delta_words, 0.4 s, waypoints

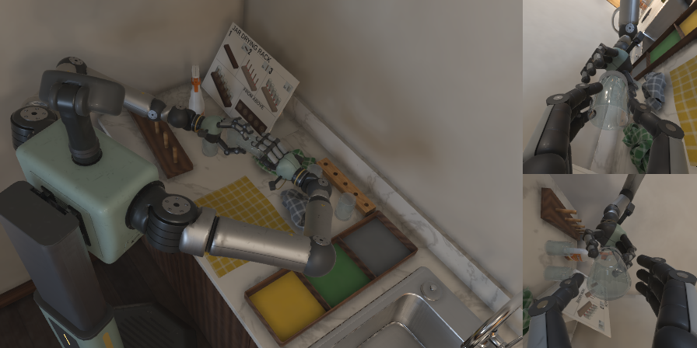R 86 1187 1103, -78 -6 63, -6 -98 -16, 79, tips 0 -49 145, 23 47 146, 0 48 147, -23 47 146. L 34 1184 1134, 93 3 -37, -19 90 -39, 51, tips 0 35 145, 23 -19 147, 0 -33 147, -23 -28 146. Base. Camera 2320, 6 76 64, 100 -8 0

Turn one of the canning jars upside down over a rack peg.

R right 0 close 11t500503500i500492500m500492500r500492500 L right 0 tipaway 0 close 15t500487497i500507498m500506499r500508498 B500500500
